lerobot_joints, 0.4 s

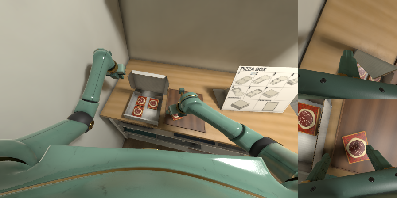R joints 26 34 -54 117 60 -106 76, 381 -140 960, 30 8 -95, 28 -96 0, 81. L joints 34 10 -12 90 58 -117 56, 562 204 1052, 39 -13 -91, 1 -99 15, 0. Torso joints 488. Base. Camera 96 4 1513, 55 3 -83, 5 -100 0
{"right_j1.pos": 25.8, "right_j2.pos": 33.9, "right_j3.pos": -54.1, "right_j4.pos": 116.5, "right_j5.pos": 60.3, "right_j6.pos": -105.6, "right_j7.pos": 76.4, "right_grip.pos": 73, "left_j1.pos": 34.4, "left_j2.pos": 9.6, "left_j3.pos": -12.3, "left_j4.pos": 89.8, "left_j5.pos": 58.2, "left_j6.pos": -117.1, "left_j7.pos": 56.2, "left_grip.pos": 0, "t1.pos": 488.4, "forward.pos": 0.0, "left.pos": 0.0, "turn_left.pos": 0.0}

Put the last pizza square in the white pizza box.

{"right_j1.pos": 23.3, "right_j2.pos": 38.3, "right_j3.pos": -53.5, "right_j4.pos": 114.8, "right_j5.pos": 57.8, "right_j6.pos": -96.8, "right_j7.pos": 68.8, "right_grip.pos": 73, "left_j1.pos": 34.4, "left_j2.pos": 9.6, "left_j3.pos": -12.3, "left_j4.pos": 89.8, "left_j5.pos": 58.2, "left_j6.pos": -117.1, "left_j7.pos": 56.2, "left_grip.pos": 0, "t1.pos": 488.4, "forward.pos": 0.0, "left.pos": 0.0, "turn_left.pos": 0.0}
